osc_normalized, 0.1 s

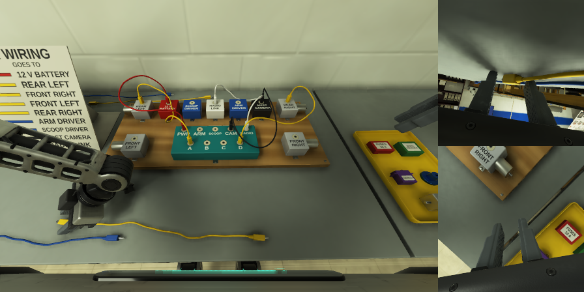R 363 -395 201, 16 26 -95, 84 -54 0, 21. L 209 379 15, -33 76 -57, -92 -40 0, 38. Base. Head 0 53. Camera 114 0 449, 60 0 -80, 0 -100 0

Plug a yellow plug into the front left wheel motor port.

[0.000, 0.000, 0.000, 0.000, 0.000, 0.000, 0.62, 0.000, 0.000, 0.000, 0.000, 0.000, 0.000, 1.00, 0.000, 0.000, 0.000, 0.000, 0.000]
